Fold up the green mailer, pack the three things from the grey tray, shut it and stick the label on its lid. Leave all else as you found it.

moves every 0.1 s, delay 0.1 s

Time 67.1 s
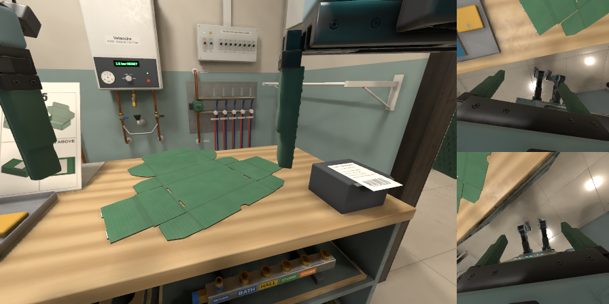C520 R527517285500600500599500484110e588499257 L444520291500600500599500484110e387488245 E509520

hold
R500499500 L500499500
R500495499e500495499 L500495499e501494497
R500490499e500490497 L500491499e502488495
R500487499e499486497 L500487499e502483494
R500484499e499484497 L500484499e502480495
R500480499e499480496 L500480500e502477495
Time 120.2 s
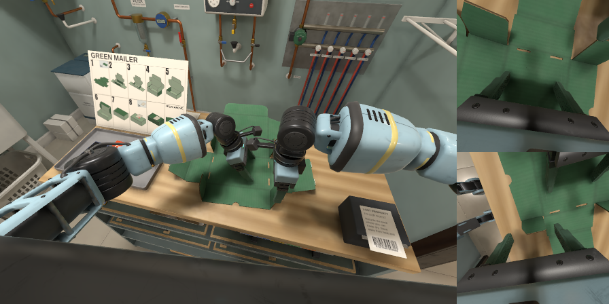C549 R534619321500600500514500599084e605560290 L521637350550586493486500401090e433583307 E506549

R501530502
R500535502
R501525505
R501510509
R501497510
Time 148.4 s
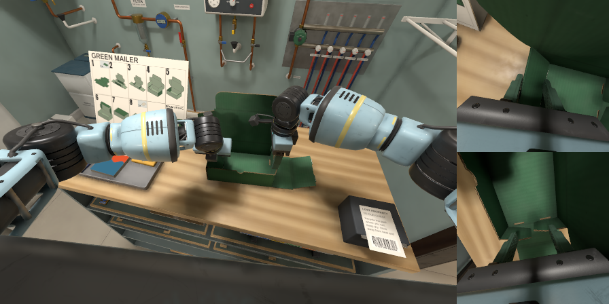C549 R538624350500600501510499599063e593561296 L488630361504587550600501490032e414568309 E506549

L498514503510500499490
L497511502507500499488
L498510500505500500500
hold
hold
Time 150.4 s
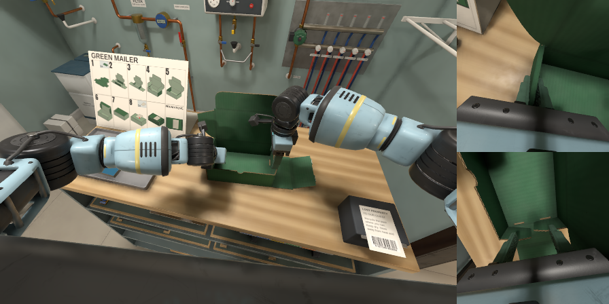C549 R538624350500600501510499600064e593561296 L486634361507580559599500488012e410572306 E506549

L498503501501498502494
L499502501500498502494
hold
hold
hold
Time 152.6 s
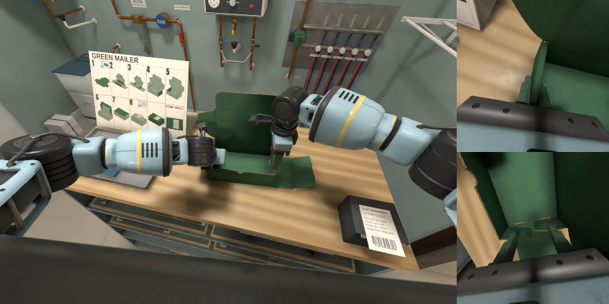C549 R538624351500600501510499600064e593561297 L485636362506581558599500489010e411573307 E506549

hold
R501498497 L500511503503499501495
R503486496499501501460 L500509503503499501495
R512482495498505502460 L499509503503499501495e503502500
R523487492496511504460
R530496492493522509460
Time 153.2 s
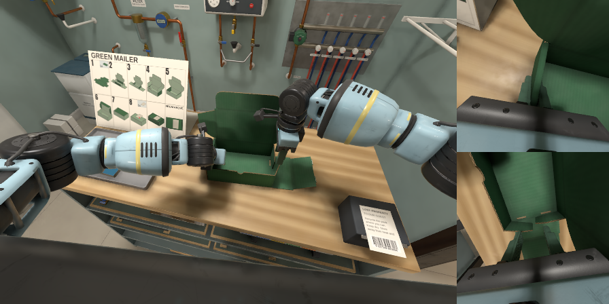C549 R545617347495600497522504597021e599559294 L485636361507581558599500489009e411572307 E506549

R534501494489533514472
R535503496487538516500e531508478
R534504497487538515500e529508477
R534506499488537515500e527510476
R534509500488538516500e526512474
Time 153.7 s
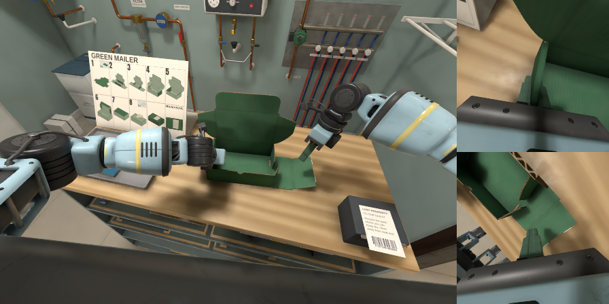C549 R562618345465593490570534563000e616564281 L485636361507581558599500489009e411572307 E506549

R532512502488538515500e522513474
R529517502487538515500e519514475
R525522502488537515500
R521525503489534514500
R509528503493520509500
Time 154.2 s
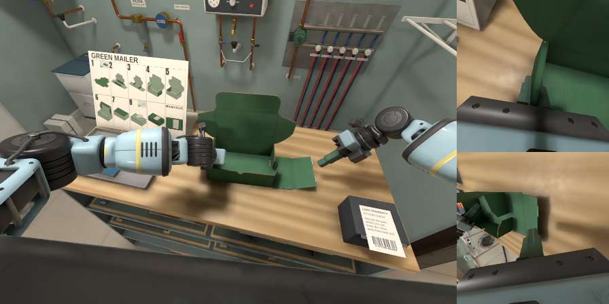C549 R577626345438578506578563496000e626571268 L485636361507581558599500488009e410572307 E506549

R498531503498507503500
R489526505
R486519505
R487510503
R490503502
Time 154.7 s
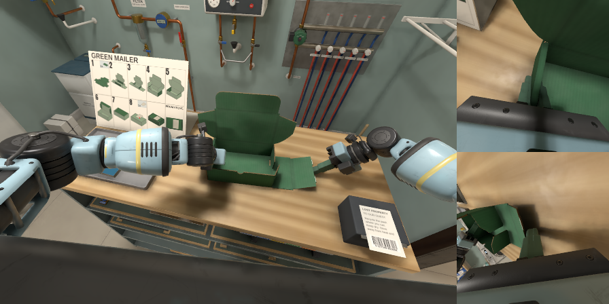C549 R572637347436576508576565490000e622577269 L485636361507581558599500488009e411572307 E506549

R491497502
R489493502
R488492501
R487492502e500494504
R488492502499500499500
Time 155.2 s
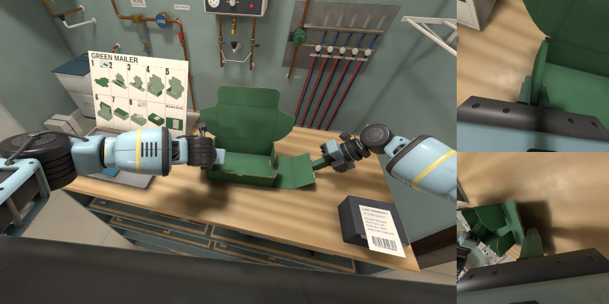C549 R566633347436577509576564490000e622575270 L485636361507581558599500489009e411572307 E506549

R488493503499500498500
R488493503499500495500
R486492503499499492500
R487492503498499488500
R488492503497500484500
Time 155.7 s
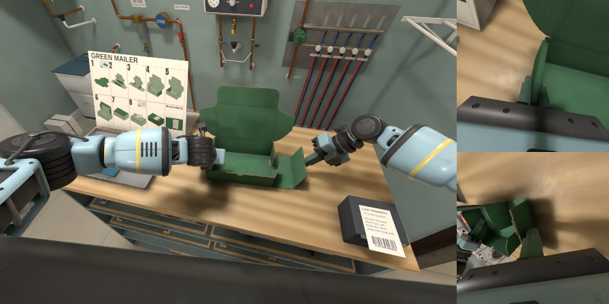C549 R561628348447584507584554489000e620570275 L485636361506581558599500489009e411572307 E506549

R487489502497500480500
R484487501497500478514
R485486501497500477512
R487487502496499477529e472477527
R489488503497499480500
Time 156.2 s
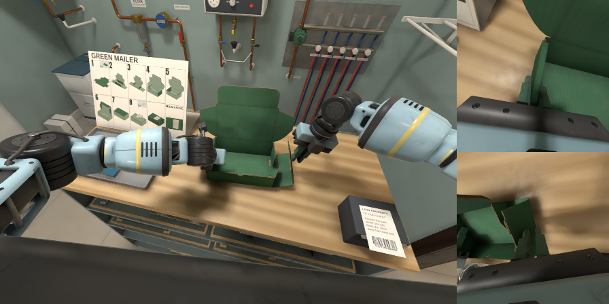C549 R554621349484599502598516487021e610559287 L485636361507581558599500488009e410572307 E506549

R491488503498500484500
R495493502498500490500
R498498502499500496500
hold
hold
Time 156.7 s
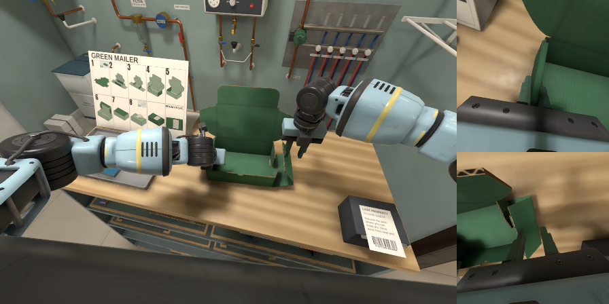C549 R552618349500600500599500487031e603555292 L485636361506582558599500489009e411572307 E506549

R508504501500500500489
R515506501500500500469
R517506500
R515504500
R515501499
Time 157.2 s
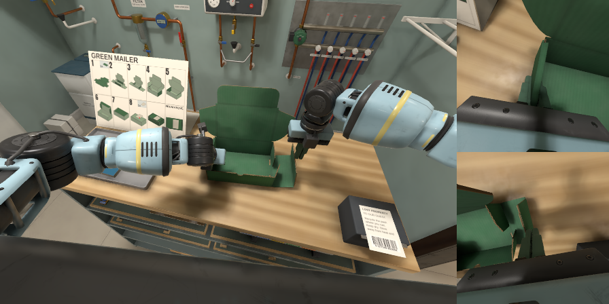C549 R559619349500600500599500487000e607556290 L485636361506582558599500489009e411572307 E506549

R514498497
R498497493
R478498490
R466504488e488501508
R466510489e486503508
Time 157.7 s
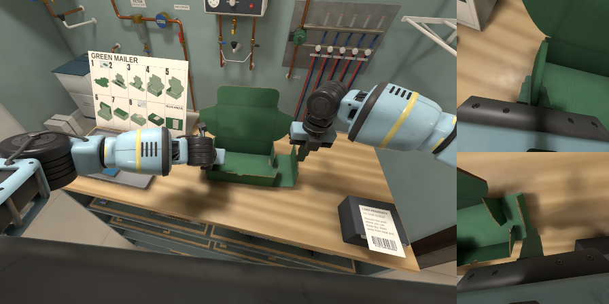C549 R552619343500600500599500487000e607556289 L485636361506582558599500489009e411572307 E506549

R478509493
hold
hold
R500501501
R501500501
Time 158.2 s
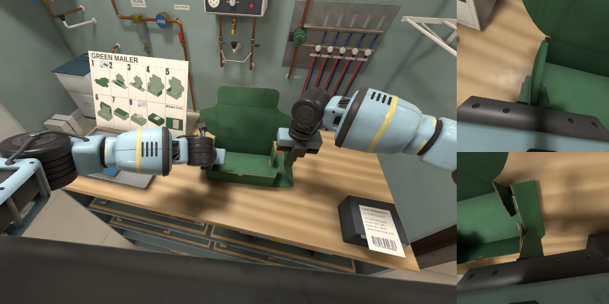C549 R548621342500600500599500487000e605557291 L485636361506582558599500489009e411572307 E506549

R507494500
R512487500
R507484501
R499485503
R492492503
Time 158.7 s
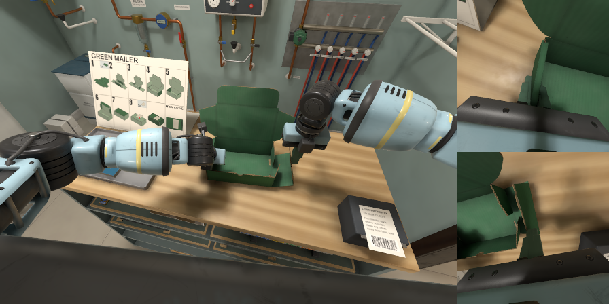C549 R550613342500600500599500487000e607554290 L485636361506582558599500489009e411572307 E506549

R491502502
R494517502
R496530503
R496534502e494514502
R494530500e494512502
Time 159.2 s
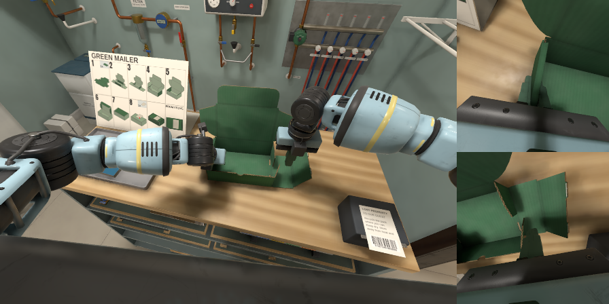C549 R547624342500600500599500487000e603559291 L485636361506582557599500489009e411572307 E506549

R487518499e491508503
R480508499e487504506
R478501503
R479501505
R479499505
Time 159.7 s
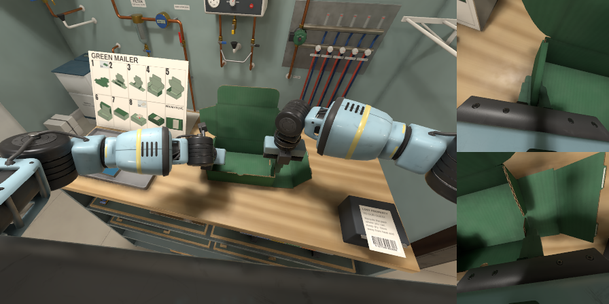C549 R536628343500600500599500487000e596561295 L485636361506582557599500489009e411572307 E506549

R480500501
R481501496
R482502492
R486501491
R490501491
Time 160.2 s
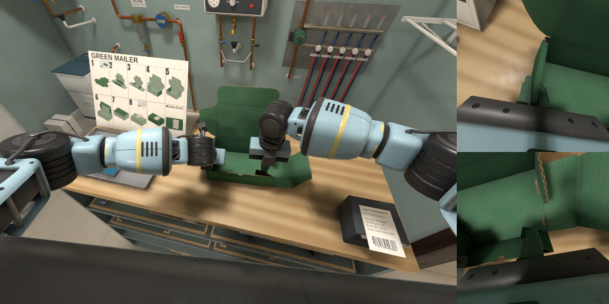C549 R528628340500600500599500487000e590562297 L485636361506582557599500489009e411572307 E506549

R495501494
R500500499
R506493507
R513485513
R520479513
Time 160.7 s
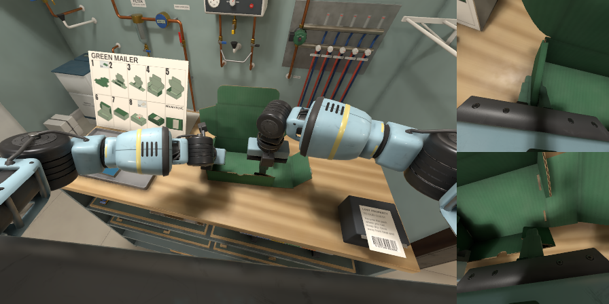C549 R529625341500600500599500487000e592561297 L485636361506582557599500489009e411572307 E506549

R526477510500500501500e518484495
R536479508500500505500
R546483508501500509500
R550490508501500510500
R552493509501500510500
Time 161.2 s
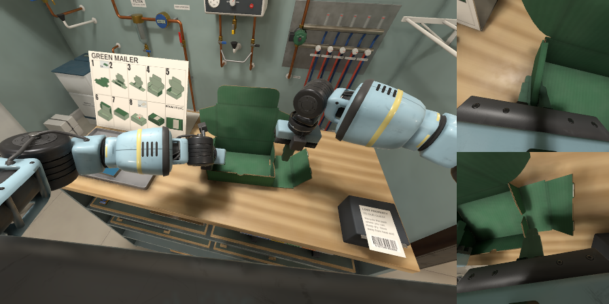C549 R552614345487599502598513487000e608556288 L485636361506582557599500489009e411572307 E506549

R551498508501500511500e533501474
R550502507501501510500
R531503504501501506500
R511502502500500502500
R500500502
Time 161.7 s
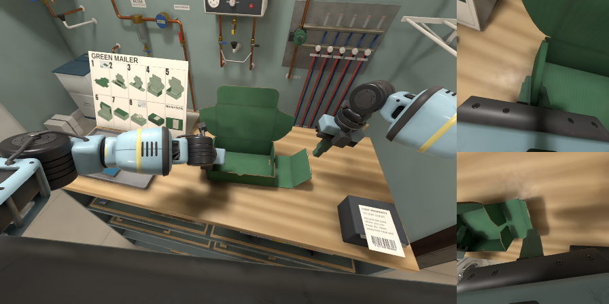C549 R569614348475597503596525487000e620558279 L485636362506582557599500489009e411572307 E506549

hold
hold
hold
R507510501501499510500
R513520500502499521500
R512527499503500525500
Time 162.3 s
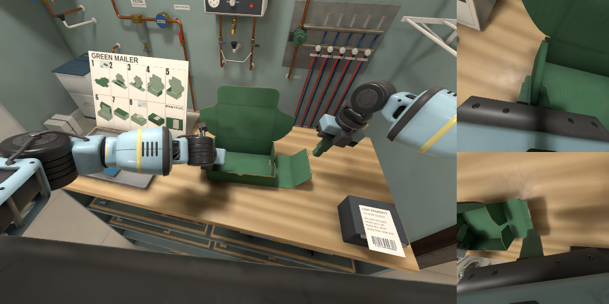C549 R571617348466594504593534488000e624562275 L486636361506582557599500489009e411572307 E506549

R503528500503500524500
R493528502502500517500
R486525505502501508500
R483522505501501503500
R483519503e491507507
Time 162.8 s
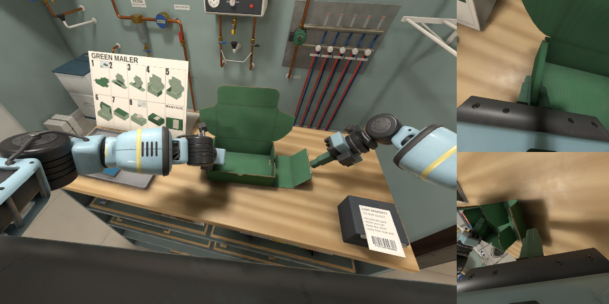C549 R568632348439579508578562490000e622574271 L485636361506582557599500489009e411572307 E506549

R486510503
R490500503500500499500
R493493502499500496500
R494488503499500492500
R492486502498500487500
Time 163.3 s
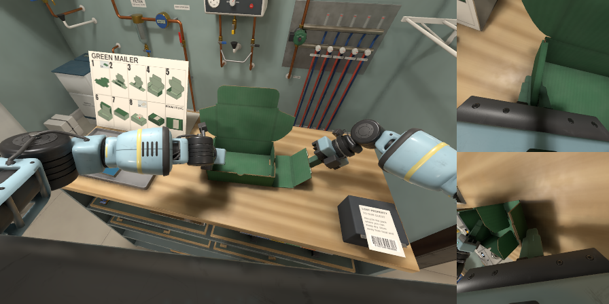C549 R562631349444582507582557490000e620572275 L485636362506582557599500489009e411572307 E506549

R489486501497500483500
R487485502497499480500
R486485502497499478514
R486485503497500478509
R487486503497500480526e475478524
